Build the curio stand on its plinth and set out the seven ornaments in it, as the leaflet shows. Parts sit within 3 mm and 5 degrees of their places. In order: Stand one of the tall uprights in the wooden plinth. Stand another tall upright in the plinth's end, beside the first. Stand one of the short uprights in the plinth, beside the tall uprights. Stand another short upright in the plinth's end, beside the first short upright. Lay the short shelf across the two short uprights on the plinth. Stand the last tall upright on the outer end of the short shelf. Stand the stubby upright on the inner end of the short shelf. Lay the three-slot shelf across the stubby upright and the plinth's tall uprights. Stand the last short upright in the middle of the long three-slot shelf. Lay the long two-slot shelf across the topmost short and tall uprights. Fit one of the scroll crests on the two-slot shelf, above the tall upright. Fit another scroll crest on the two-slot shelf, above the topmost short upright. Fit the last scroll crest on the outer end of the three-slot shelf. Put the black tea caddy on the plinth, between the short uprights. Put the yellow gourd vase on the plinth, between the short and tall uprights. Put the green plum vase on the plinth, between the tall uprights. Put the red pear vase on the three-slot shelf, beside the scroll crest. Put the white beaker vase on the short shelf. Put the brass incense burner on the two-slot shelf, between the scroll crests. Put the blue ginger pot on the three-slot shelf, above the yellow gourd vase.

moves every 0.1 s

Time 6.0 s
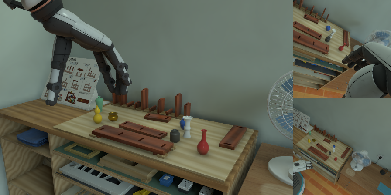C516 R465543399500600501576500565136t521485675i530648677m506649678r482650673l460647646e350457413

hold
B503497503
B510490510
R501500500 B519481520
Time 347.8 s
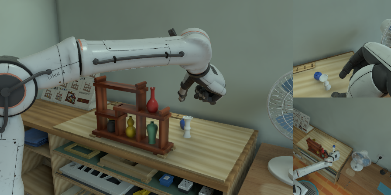C516 R541564466470574560590500544023t521535677i522598678m509562606r486557594l470555585e438531367

R517528510510502504500t500499500
R515529511510502504500
R515530511511502504500
R515529511511502504500
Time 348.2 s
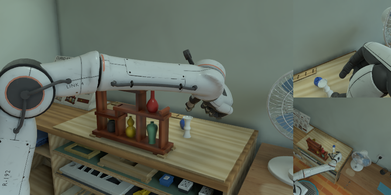C516 R548576471467562571591499542024t521535677i522598678m509562606r486557594l470555585e446533370

R515531512510502505500
R513532514510502505500
R508531516509502504500
R503529519507502503500
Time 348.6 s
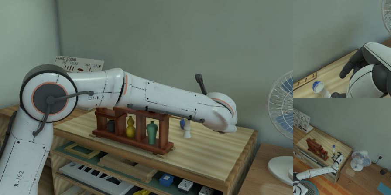C516 R554589477465550579591500541024t521535677i522598678m509562606r486557594l470555585e455536374

R496526522506502502500
R491525524504502501500
R489520522503501501500
R489515518502501501500
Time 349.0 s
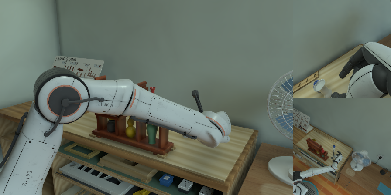C516 R552599487465543583592499540024t521535677i522598678m509562606r486557594l470555585e459539378

R492510512
R495506508
hold
hold
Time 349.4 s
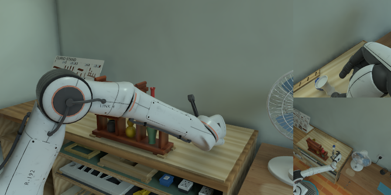C516 R550602491465542584592499539024t521535677i522598678m509562606r486557594l470555585e459539379

hold
hold
R498500501
R497500503
R496501505501500501500
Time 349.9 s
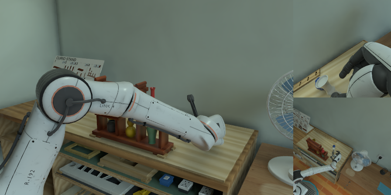C516 R550603492465543583592499539024t521535677i522598678m509562606r486557594l470555585e459539380

R495501507
R494502510
R493501512t500503500i499497500
R492501512t501504499i500496499m500500499
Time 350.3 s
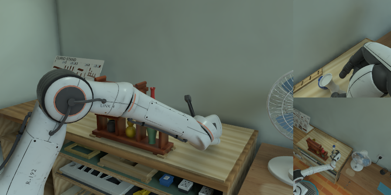C516 R547604496465542584592500539023t521535677i522598678m509562606r486557594l470555585e459539381

R493501511t500502500i500497500m500499500
R494500510t500503499i500496499m500500499
R495499508t500506499i500493499m500500497r500501497l501501497
R497499505t500500501i499500500m500501501r500500501l501500500
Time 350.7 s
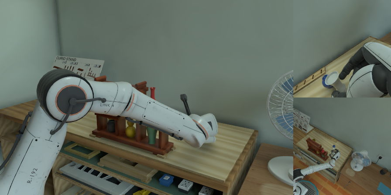C516 R545604501465542584592500539016t522540676i522593677m509562604r486557593l470556584e458540383

R498499503t500498501r500500501
hold
Ri500501500
hold
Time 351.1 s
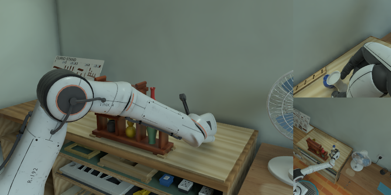C516 R545604502465542584592500539019t521538677i521595678m509562606r486557594l470555584e458540383

hold
R501499500t500503500i500498500m500500499
R502499501t500507499i500494499m500500497r500500498l500500498
Rt500505500i500495500m500499500r500499500l500500501
Rt500504500i500496500m500500501r500500501l500500501
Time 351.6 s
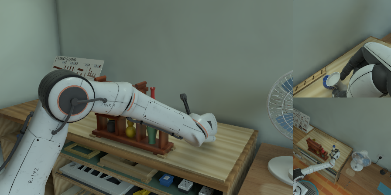C516 R545604503465542584592500539012t521543676i522591678m509562604r486557593l470555584e459540383

Rt500503500i500497500r500500501l500500501
Rt500504500i500495500
Rt500504500
Rt499499500i500496500
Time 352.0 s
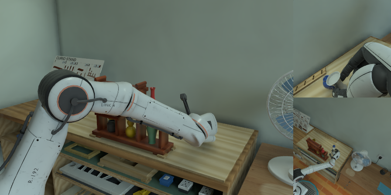C516 R545604502465542584592500539007t522546677i522587678m509562605r486557594l470555585e459540383

Rt500503499i501497499m500500499r500500499l500500499
Rt500508497i501493497m500500496r500500496l501501497
Rt501514496i501490496m500499495r500500496l501501496
Rt501512497i501490497m500500495r500500496l501501496
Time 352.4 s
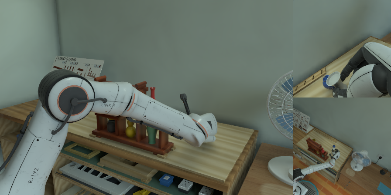C516 R545604503465542584592500539006t521547676i522586677m509562602r486557591l470556582e459540383

Rm500500495r500500496l501501496
Rm500500496r500500496
Rm500500496r500501496l500501497
Rm500500496r500501496l500500497
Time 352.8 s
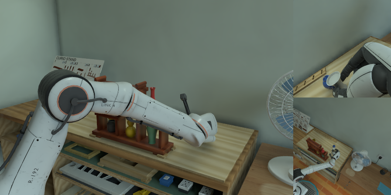C516 R545604502465542584592500539005t521547676i522586678m509562597r486557586l470557578e459540383

R499498499
R499493499m500500496r500501496l500501497
R499486499m500500496l500501497
R499476499
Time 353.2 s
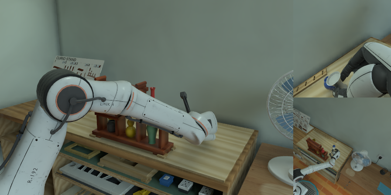C516 R545602502465541584592500539005t521547676i522586678m510562592r486558581l469558574e458540383

R499467500m500501497r499502498l500501498
R497459500500501500500
R493454500
R490452499500502499500r500502499
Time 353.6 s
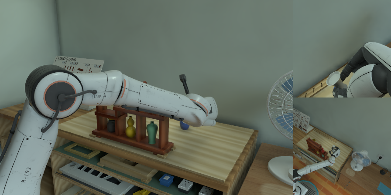C516 R544585503466541584593500538006t521547676i522586678m510563589r486560580l469559572e453537380

R489452498500503499500
R488452498500503500500
R488454498500502500500
R488453498500502500500
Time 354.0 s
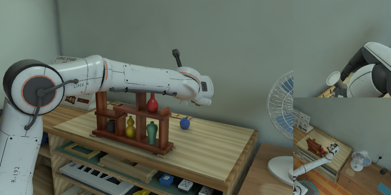C516 R539565502469541586594500534006t521547676i522586678m510563589r486561579l469559572e444533376

R488453498500502500500
R488452498500502500500
R488452497500503499500
R485454497500503499500
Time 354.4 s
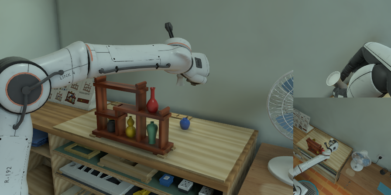C516 R535545501473542587596500530006t521547676i522586678m510563589r486561579l469559572e439532373

R480457498500503500500
R471468496500506500500
R462477494500508500500
R458487494500509500500
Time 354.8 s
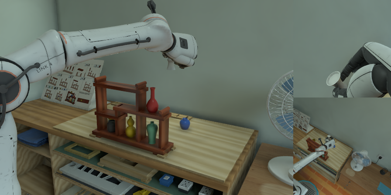C516 R523531500481541589598500521006t521547676i522586678m510563589r486561579l469559572e429530366

R459494496500508500500
R463498497500507500500
R466499497499506500500
R469500497499506500500
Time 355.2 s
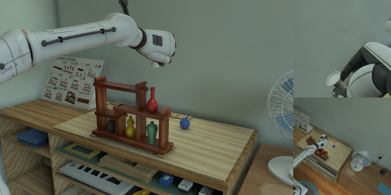C516 R508529498492541591600500509006t521547676i522586678m510563589r486561579l469559572e419530356

R469500497499506500500
R468500497499505501500
R468500496499505501500
R466500496499506500500
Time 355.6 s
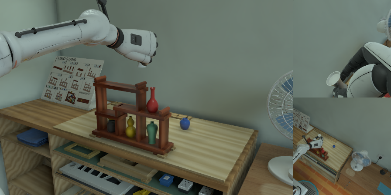C516 R494529497500541591600500500006t521547676i522586678m510563589r486561579l469559572e416531347

R462500497499507500500
R458500496499508501500t502511497
R455501494500509501500
R455504489500508500500
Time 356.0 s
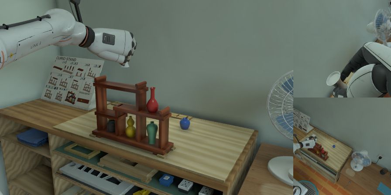C516 R477528494513541590599500486006t522547676i522586678m510563589r486561579l469559572e420532341

R459510483499506501500
R465517479499504501500
R470524477499502501500
R480535482
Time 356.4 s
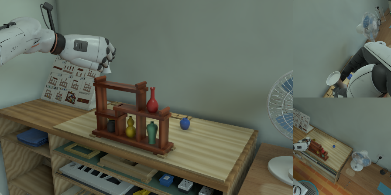C516 R462534486520540589598499478006t522547676i522586678m510563589r486561579l469559572e426534333

R490544489
R497549497
R499549501
R499549501
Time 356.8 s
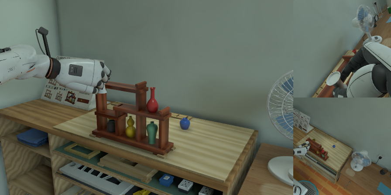C516 R459554484519541589598500479006t522547676i522586678m510563589r486561579l469559572e427535329

R500545501
R502540503
R504531505
R504522504
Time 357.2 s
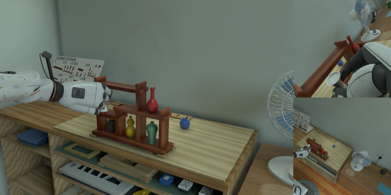C516 R459571485519541589598500479006t522547676i522586678m510563589r486561579l469559572e427535331

R503514502
R502507501
R501502500
hold
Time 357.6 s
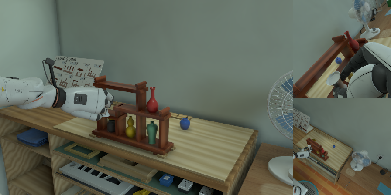C516 R460575486519542589598500479006t522547676i522586678m510563589r486561579l469559572e426534333

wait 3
R501499500
hold
R501500500
hold
hold
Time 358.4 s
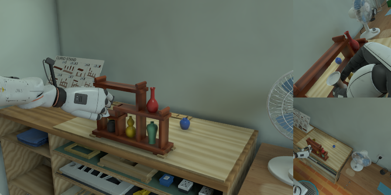C516 R460575486519542589598500479006t522547676i522586678m510563589r486561579l469559572e426534333

hold
R501500502500501500500
R501500504
R500501505
R500500505
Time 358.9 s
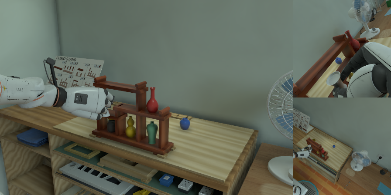C516 R461575488520542589598500478006t522547676i522586678m510563589r486561579l469559572e426533335

R500500505
R501500505
R501501505
R501500505500501500500
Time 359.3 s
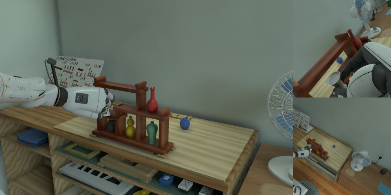C516 R461576490520542589598500478006t522547676i522586678m510563589r486561579l469559572e426533338

R501500505
R500500505
R500500504
R501500504
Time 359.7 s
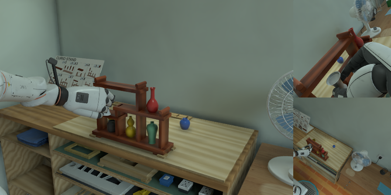C516 R461576492521542588597500477006t522547676i522586678m510563589r486561579l469559572e425532341

R502500505
R502500505
R502500505
R502500505
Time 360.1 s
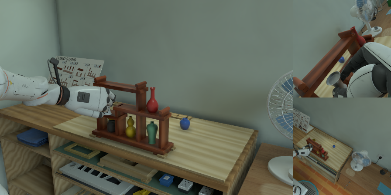C516 R461576495521542588597500477006t522547676i522586678m510563589r486561579l469559572e425531343

R502500505
R503500505
R503500505
R503500504
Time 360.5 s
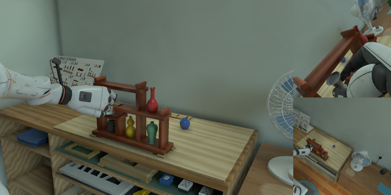C516 R462576498521542588597500477006t522547676i522586678m510563589r486561579l469559572e424531346

R502499504
R502499505
R502500505
R502500505
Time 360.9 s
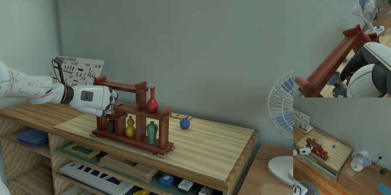C516 R463577500521542588597500477006t522547676i522586678m510563589r486561579l469559572e424530348

R502499505
R502499504
R502500503
R502500501
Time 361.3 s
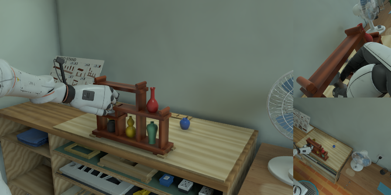C516 R464577502521542588597500477006t522547676i522586678m510563589r486561579l469559572e424530350

R501501499
hold
R500501499
R501501499
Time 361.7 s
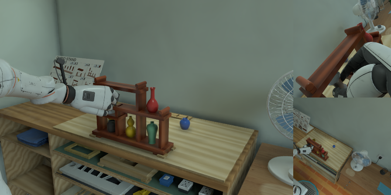C516 R464577502521542588597500477006t522547676i522586678m510563589r486561579l469559572e424530351

R501501499
R500499499
hold
R501499500
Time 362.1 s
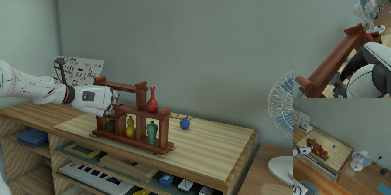C516 R464577502521542588597500477006t522547676i522586678m510563589r486561579l469559572e424530350

hold
hold
hold
hold
R500500498
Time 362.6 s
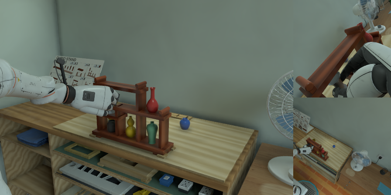C516 R464577502521542588597500477006t522547676i522586678m510563589r486561579l469559572e424530351

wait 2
R500500499
R500501499
hold
R500499499
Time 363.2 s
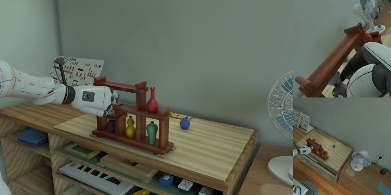C516 R464577502521542588597500477006t522547676i522586678m510563589r486561579l469559572e424530350

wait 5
Rt501509498i501491498
Rt501504499i501496499
Rt500499500i500501500
Rt500499500
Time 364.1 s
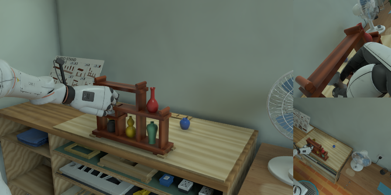C516 R464577501521542588597500477008t522546676i522587678m510563589r486561579l469559572e424530350

Rt500498500i499502500
Rt500498500i499502500
Rt500497500i499503500
Ri500501500
Rt500498500i500501500m500500503r500499502l500499502
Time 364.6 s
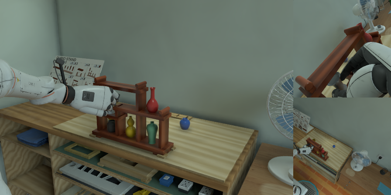C516 R464577501521542588597500477012t522543676i521590678m510563589r486561579l469559572e424530350

Ri500501500m499498510r500495505l501497507
Rt500499500m499499507r500499507l501498505
Rt500499500m500497507r500499505l501497505
Rm500500508r499502506l501499506
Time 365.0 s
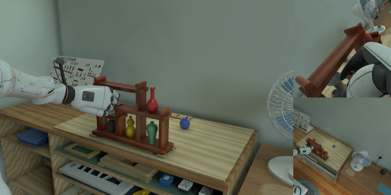C516 R464577502521542588597500477013t521542676i522592678m509561597r486559586l469556578e424530350

Rr499501505
Rm499502505r500501504l500501504
Rm500501502r500499502l500500502
R500500497m500501502r500499502
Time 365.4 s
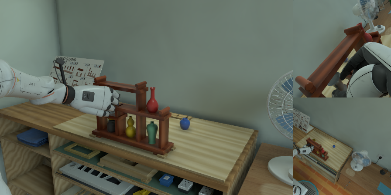C516 R464577501521542588597500477014t521541676i522592678m509561604r486559591l469556584e424530350

R499499495
R498499491r500499502
R497500487
R495499482501500500500
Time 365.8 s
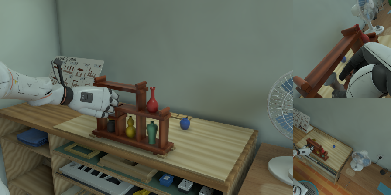C516 R463577498521542588597500477014t521541676i522592678m509562606r486558593l469555584e424531347

R495499480
R495499479
R495499479
R495499481
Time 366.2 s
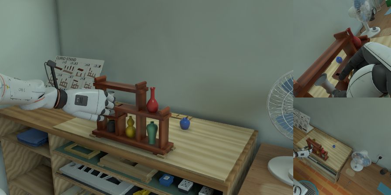C516 R460577489521541589597500477014t521541676i522592678m509562606r486558594l469555584e426533337

R496499485
R498500489
R499499493
R499500497
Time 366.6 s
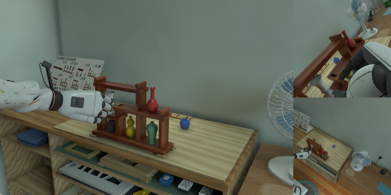C516 R459577484521541589597500477014t521541676i522592678m509562606r486558594l469555584e427534332

hold
hold
hold
R501498499
R501494499e500495500
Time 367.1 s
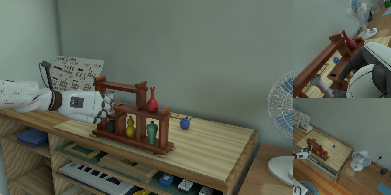C516 R459577484521541589597500477014t521541676i522592678m509562606r486558594l469555584e427534332

R501488500e500488500
R500482500e500482500
R500477499e500480499
R500473499e500480499
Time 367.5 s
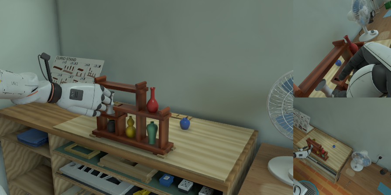C516 R459569484521541589597500477014t521541676i522592678m509562606r486558594l469555584e427528332

R501476500e500480500
R501479500e500479500
R501480500e500479500
R500479499e500479500
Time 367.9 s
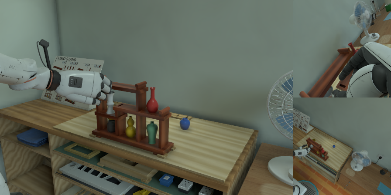C516 R459559484521541589597500477014t521541676i522592678m509562606r486558594l469555584e427519332

R500480499e500479500
R500480500e500479500
R501479500e500479500
R501478500e500479500
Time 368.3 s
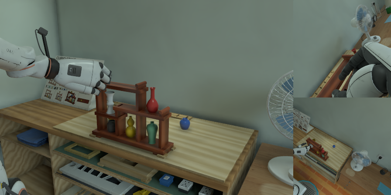C516 R459550484521541589597500477014t521541676i522592678m509562606r486558594l469555584e427510332

R501479499e500479500
R500481499e500479500
R500485500e500478501
R500493500
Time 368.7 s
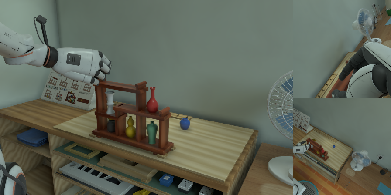C516 R458542484521541589597500477014t521541676i522592678m509562606r486558594l469555584e427500332

hold
hold
hold
hold
R501499500t500499500i500501500
